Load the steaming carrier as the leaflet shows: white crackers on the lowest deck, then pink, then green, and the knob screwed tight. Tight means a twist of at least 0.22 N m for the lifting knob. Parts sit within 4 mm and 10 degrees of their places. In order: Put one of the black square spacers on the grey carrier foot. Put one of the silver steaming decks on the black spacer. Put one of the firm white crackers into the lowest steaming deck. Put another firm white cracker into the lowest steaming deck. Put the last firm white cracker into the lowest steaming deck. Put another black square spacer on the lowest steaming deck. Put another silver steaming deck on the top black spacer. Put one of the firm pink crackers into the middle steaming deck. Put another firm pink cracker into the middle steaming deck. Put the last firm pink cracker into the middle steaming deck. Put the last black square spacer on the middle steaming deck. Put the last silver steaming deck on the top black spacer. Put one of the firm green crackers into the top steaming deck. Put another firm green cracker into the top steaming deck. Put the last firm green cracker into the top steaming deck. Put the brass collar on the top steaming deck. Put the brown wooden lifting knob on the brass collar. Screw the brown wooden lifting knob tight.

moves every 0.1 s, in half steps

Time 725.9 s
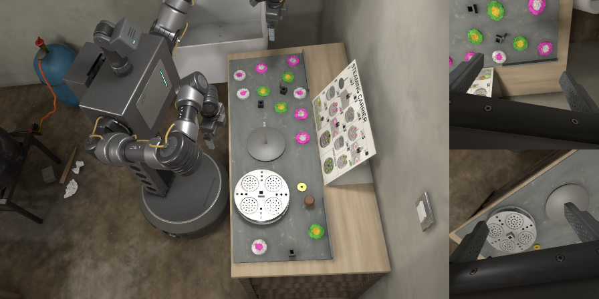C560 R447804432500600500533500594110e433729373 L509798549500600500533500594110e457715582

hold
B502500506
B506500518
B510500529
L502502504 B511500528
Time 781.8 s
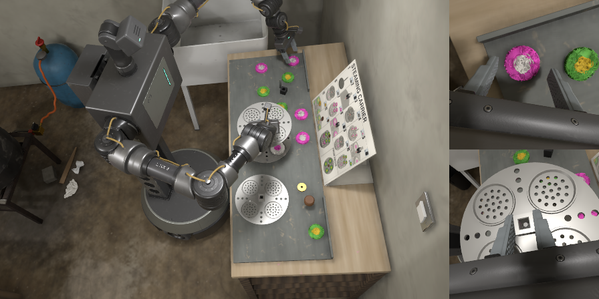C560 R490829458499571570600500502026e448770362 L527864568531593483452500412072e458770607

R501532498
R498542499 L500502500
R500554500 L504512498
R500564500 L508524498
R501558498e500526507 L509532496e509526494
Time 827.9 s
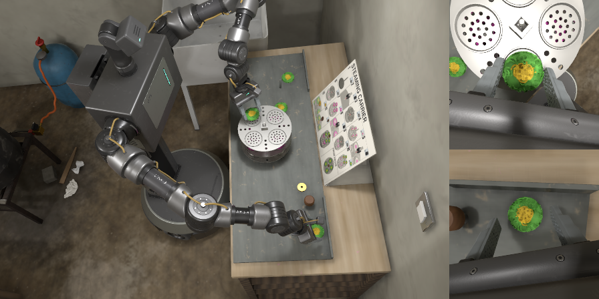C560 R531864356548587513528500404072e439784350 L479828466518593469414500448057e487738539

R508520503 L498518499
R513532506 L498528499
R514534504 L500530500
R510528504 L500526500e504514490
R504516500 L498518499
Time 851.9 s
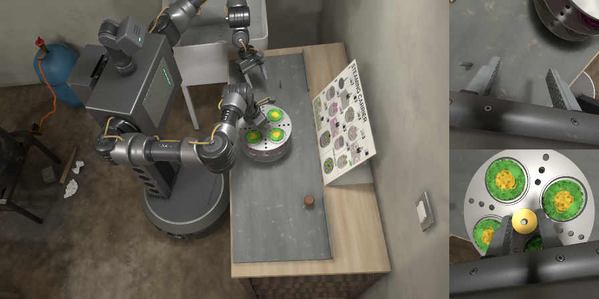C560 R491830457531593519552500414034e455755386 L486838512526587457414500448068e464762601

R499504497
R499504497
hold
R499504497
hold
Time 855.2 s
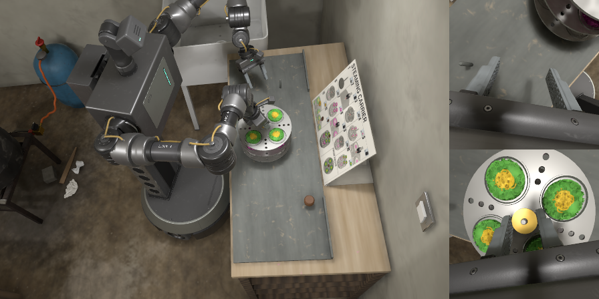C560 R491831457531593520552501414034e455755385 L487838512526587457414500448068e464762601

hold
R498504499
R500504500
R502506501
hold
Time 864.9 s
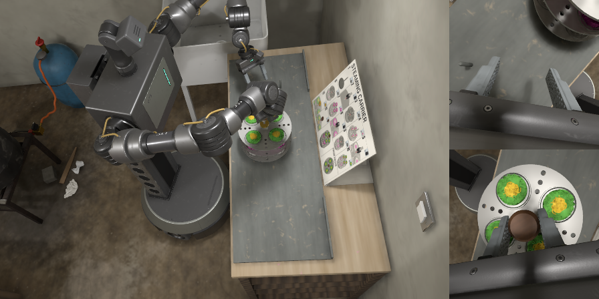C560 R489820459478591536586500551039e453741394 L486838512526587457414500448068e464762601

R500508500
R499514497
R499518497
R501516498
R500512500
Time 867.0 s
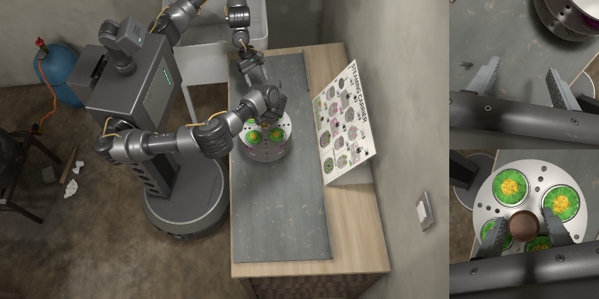C560 R489824458478591536586500551053e454744394 L486838512526587457414500448068e464762601

R499500497493492496500
R500502496481476486500
R501504494469464478500
R503504495467460474500
R503502495469458471500
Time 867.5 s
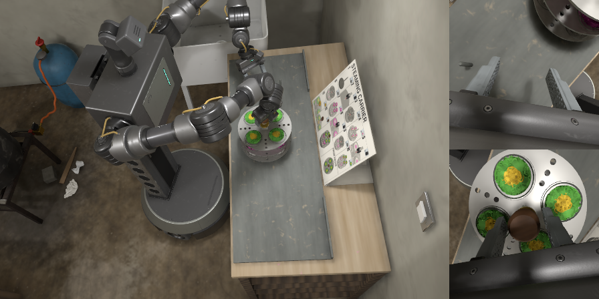C560 R489825457483596520576500565052e453737405 L487838512526587457414500448068e464762601

R506500494471458468500
R503500495476470473475
R501500498488492485500
R500500500496530495500
R502500501500574500500
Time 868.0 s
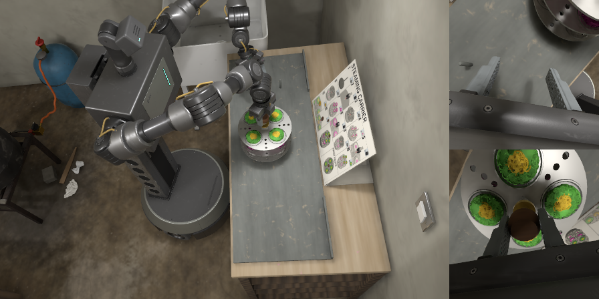C560 R490825456500600500564500577039e450731413 L486838512526587457414500448068e464762601

R502502501500608500500
R502502501500622500500
R502502501500624500500
R502502501500624500500
R500502500500624500500e508520491
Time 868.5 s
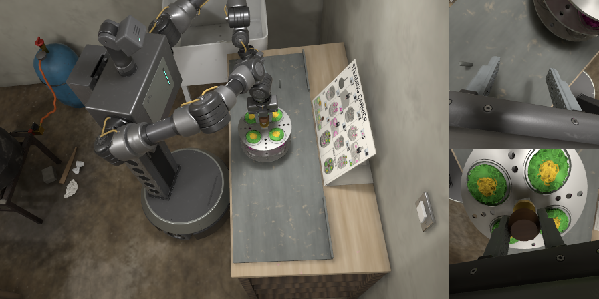C560 R490825457500600499600500492039e453737411 L486838512526587457414500448068e464762601

R500502500501626498500e505512492
R500502500501624498500e500502496
R500502500501624498500e499502497
R500502500500622500500e501502498
R499502502500624500500e500500500
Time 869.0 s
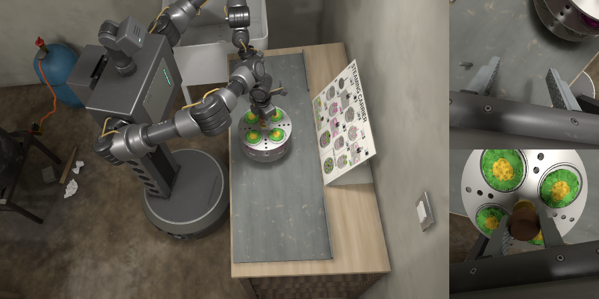C560 R490825457500600500552500415039e453739410 L486838512526587457414500448068e464762601

R499502502500622500500e502502501
R499500502500624500500e500500500
R499500502500624500500e500502500
R499502502500622500500e500502500
R499502502500624500500e499500502
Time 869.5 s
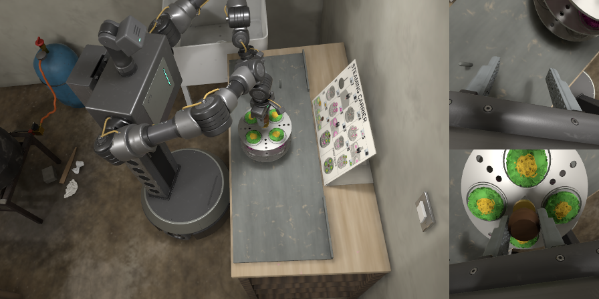C560 R490825456500600500444500417039e453739410 L486838512526587457414500448068e464762601

R499500502500622500500e499498502
R499500502500622500500e500500500
R499500502500624500500e499498502
R499500502500622500500e502502501
R499502502500624500500e499500502
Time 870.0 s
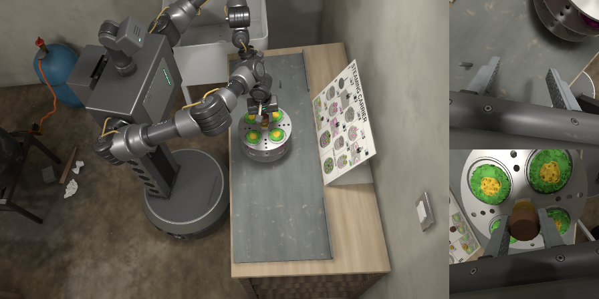C560 R490825456500600500400500505039e453738410 L486838512526587457414500448068e464762601

R501502503500624500500e502502501
R501502503500624500500e502502501
R501502503500622500500e502500501
R501502503500622500500e500506500
R501502503500598500500e504510498
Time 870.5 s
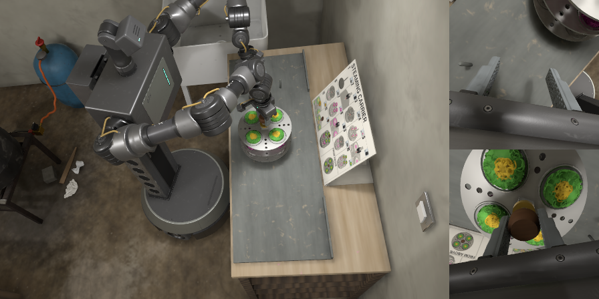C560 R490825456500600500453500588039e453739410 L486838512526587457414500448068e464762601

R501502503500554500500e504510498
R501502503500518500500
hold
hold
R500500500
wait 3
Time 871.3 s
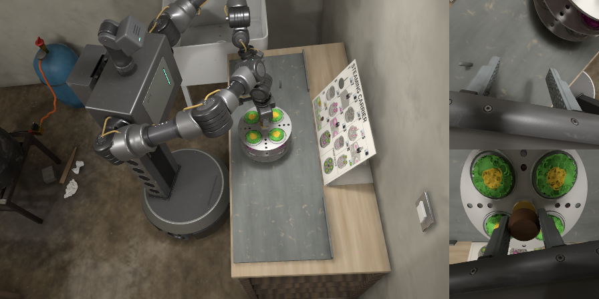C560 R490825456500600500475500597039e454740409 L486838512526587457414500448068e464761601

R500500500500492500515
R500502500500478500509
R502502501500442500500
R502500501500408500500
R500498500500388500500e488470511
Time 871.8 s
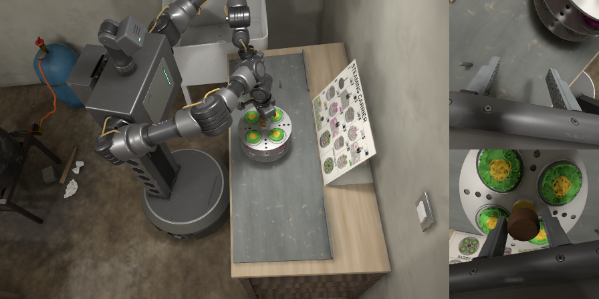C560 R491825457500600500444500583048e453738410 L487838512526587457414500448068e464761601

R498498499500382500500e487466513
R498500499500382500500e487468513
R501500498500380500500e487472513
R501500498500382500500e486474515
R500500500500382500500
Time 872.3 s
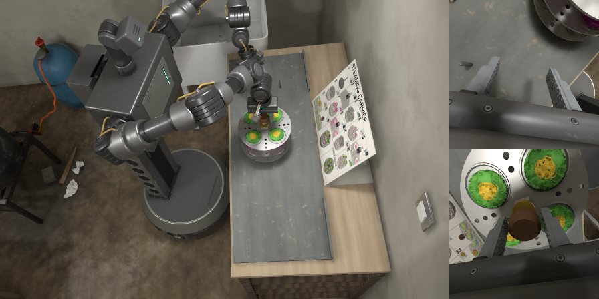C560 R491826457500600500400500498048e450731414 L486838512526587457414500448068e464761601

R500498500500384500500e491484506
R498498499500382500500e497494501
R498500499500380500500e498496499
R498502499500380500500e499498497
R500500500500382500500e499500497
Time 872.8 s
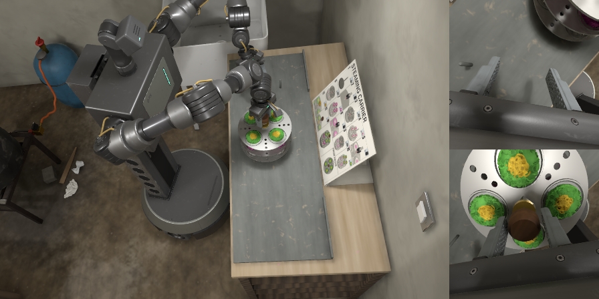C560 R490825456500600500447500415048e449729415 L486838512526587457414500448068e464761601

R500498500502382501500e500502496
R500498500502382501500e499500497
R500498500500382500500e500498500
R500500500500382500500e499498502
R499500502500382500500e499500502
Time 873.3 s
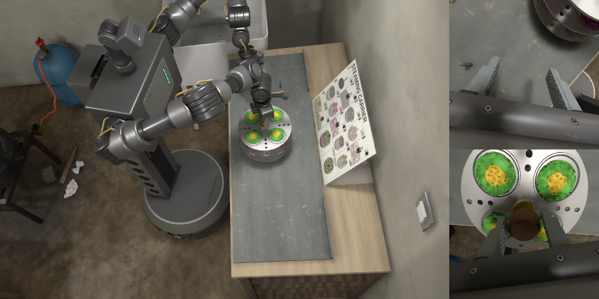C560 R490825457500600500542500409048e449729415 L486838512526587457414500448068e464761601

R500500500500382500500e501502498
R500500500500382500500
R500500500500382500500e500498500
R500500500500382500500e501504498
R500500500502382501500e499502497
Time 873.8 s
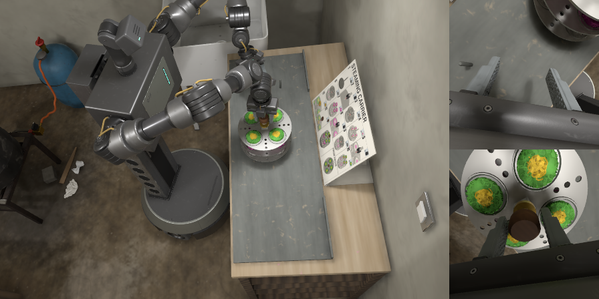C560 R490825457500600500599500485048e449729415 L486838512526587457414500448068e464761601

R500500500502380501500e497498501
R498498499500382500500e500500500
R498498499500392500479e499498502
R500500500500432500500
R501500498500486500500
